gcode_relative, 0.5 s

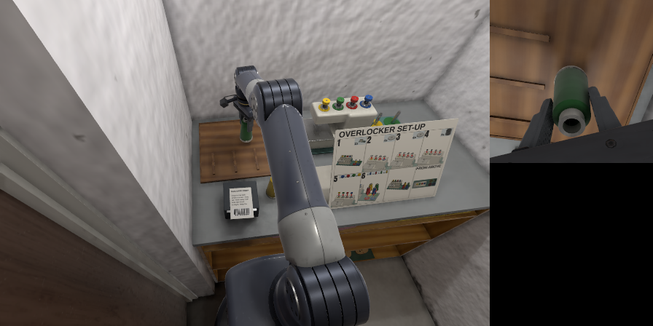R 711 50 113, 0 0 -100, 90 45 0, 44. Base. Head -7 54. Camera 15 145 817, 58 -7 -81, -13 -99 0

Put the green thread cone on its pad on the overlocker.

G91 G1 X0.6 Y0.0 Z102.3 A0.0 B0.0 C0.0 S33.6
